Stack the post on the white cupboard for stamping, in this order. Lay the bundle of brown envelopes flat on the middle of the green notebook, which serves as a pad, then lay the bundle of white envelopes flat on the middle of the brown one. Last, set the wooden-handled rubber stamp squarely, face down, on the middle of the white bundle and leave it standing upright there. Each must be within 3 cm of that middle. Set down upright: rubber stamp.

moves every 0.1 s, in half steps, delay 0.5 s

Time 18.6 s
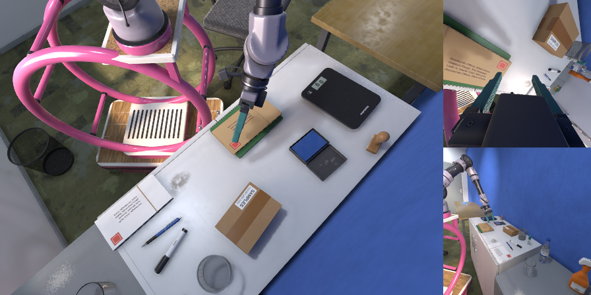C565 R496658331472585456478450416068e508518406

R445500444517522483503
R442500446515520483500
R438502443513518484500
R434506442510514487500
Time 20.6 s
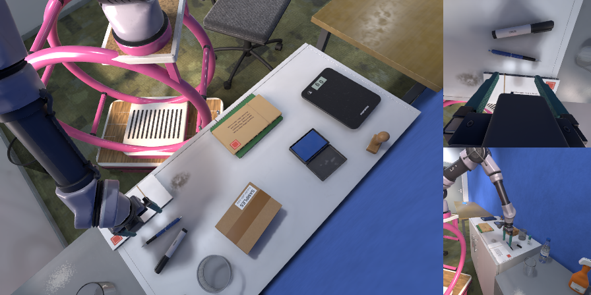C565 R430674273500600500428500431080e421527324

hold
hold
hold
hold
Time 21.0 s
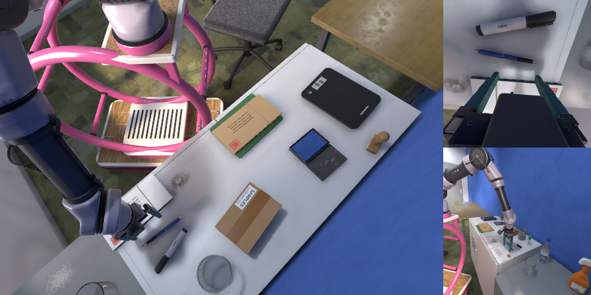C565 R428683272500600501427500432080e420534320

hold
hold
R500498504
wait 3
R497496503
R492496507
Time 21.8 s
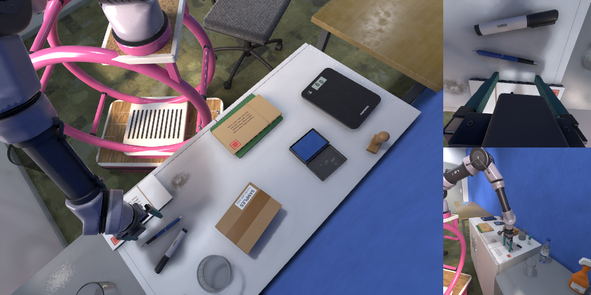C565 R428684272499600500427500432080e420535319

R488496513499502498500
R486498514499506498500
R484498515500510500500
R484498515500512500500
R484498515500512500500
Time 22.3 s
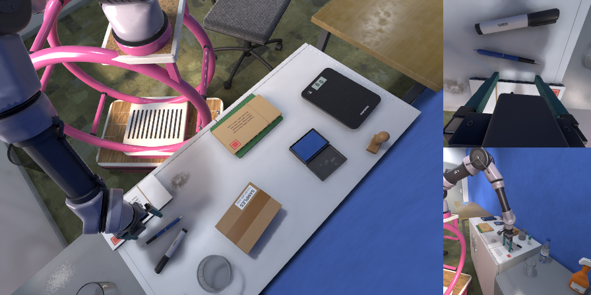C565 R428684272499600500427500432080e420535319

R482498514500514500500
R482498514500514500500
R482498514500514500500
R487498512500512500500
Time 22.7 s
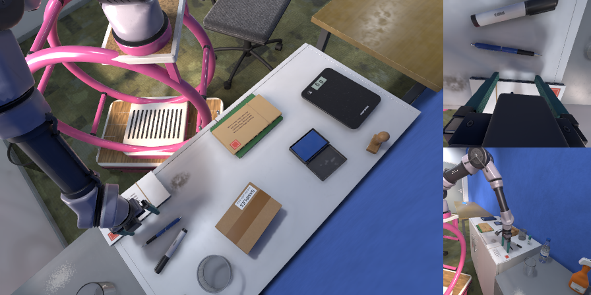C565 R425684275500600500424500436080e419534320

R490496508500508500500
hold
R497498503
hold
